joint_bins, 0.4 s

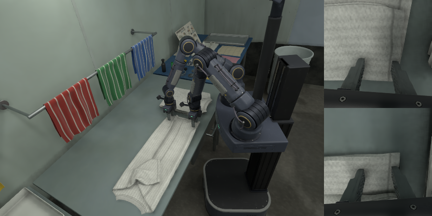R joints -13 57 -16 99 -16 27 44, 476 -161 837, 1 0 -100, -43 -90 0, 42. L joints -49 66 -6 108 -24 22 44, 310 -81 838, 0 0 -100, -43 -90 0, 42. Torso joints 593. Base. Camera 370 924 1772, 12 -78 -61, -99 -6 -11

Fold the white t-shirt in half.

128 129 128 127 128 128 128 98 128 129 128 128 128 126 128 98 128 128 128 128
